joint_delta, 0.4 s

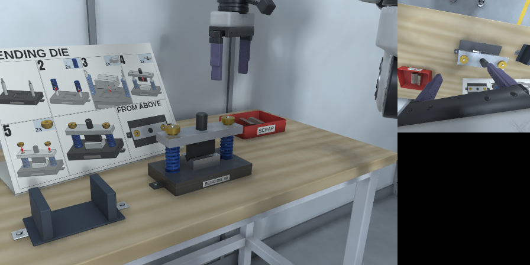R joints 60 111 -70 120 118 -96 43, 613 35 947, 0 0 -100, -37 93 0, 105. Torso joints 499. Base. Camera 1 537 1061, 78 -54 -31, -56 -83 2

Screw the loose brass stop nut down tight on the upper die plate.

R498504507493507493499505
